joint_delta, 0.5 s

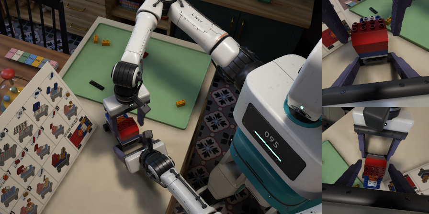R joints -45 110 47 120 -78 83 -46, 372 -337 119, -1 0 -100, 100 -1 -1, 80. L joints 75 -12 -102 72 85 -28 -8, 372 -330 20, -1 -77 -64, -100 1 0, 89. Torso joints 351. Base. Camera 658 230 1110, -34 -48 -81, -85 52 5

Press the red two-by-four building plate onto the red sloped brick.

R629300490522451684521500 L500501500501499501500490 B500500500
